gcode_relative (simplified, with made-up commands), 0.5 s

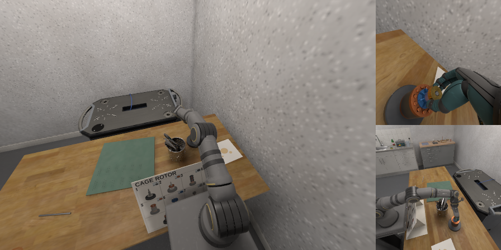R 595 -101 147, -1 0 -100, -18 -98 0, 26, tips 13 20 105, 20 59 105, 5 58 106. Base. Camera 18 134 817, 67 -21 -71, -30 -95 0

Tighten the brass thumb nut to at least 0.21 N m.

G91 G1 X-0.2 Y-0.2 Z-0.2 A0.3 B-0.1 C33.4 S37.8
M100 (thumb) -0.1 -8.7 0.2
M100 (index) 0.4 8.4 0.2
M100 (middle) 0.0 9.2 0.5
